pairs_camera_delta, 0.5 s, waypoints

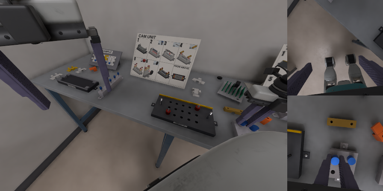R 424 112 404, 0 74 68, 93 26 -28, 21. L -159 -5 234, 0 73 68, 90 -30 32, 128. Base. Head -26 43. Camera 405, 0 -73 -68

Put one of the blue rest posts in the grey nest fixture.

R: position x=-1 y=-25 z=-23 rotation rx=+0.1 ry=+0.0 rz=+0.0 grip=-21 | L: position x=+0 y=+0 z=+0 | base forward=+0 left=+0 turn_left=+0.0 | head pan=+0.2 tilt=+0.0
